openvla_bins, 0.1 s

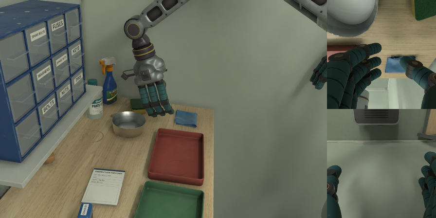R 749 -105 1162, -7 87 49, -99 -14 10, 202, tips 0 -119 232, 37 116 235, 0 116 235, -37 116 235. L -5 -1 1197, 27 86 43, 15 -48 87, 47, tips 0 62 232, 37 -12 234, 0 -13 235, -37 -12 234. Camera 669, 7 -87 -49

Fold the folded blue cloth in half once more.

128 128 128 128 128 128 255 128 128 128 128 128 128 128 128 128 128 128 128 130 132 129 120 128 133 59 128 128 128 128 128 128 128 128 128 128 128 128
